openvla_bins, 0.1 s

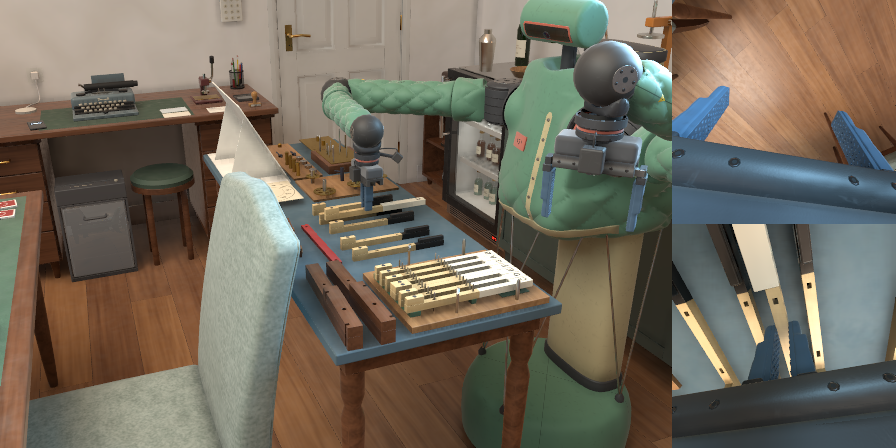R 84 -52 1864, 2 92 39, 35 36 -86, 12. L 375 -14 1011, 2 92 39, 87 18 -46, 110. Camera 1557, -2 -92 -39

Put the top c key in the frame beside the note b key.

132 120 113 128 128 128 0 129 128 128 128 128 128 255
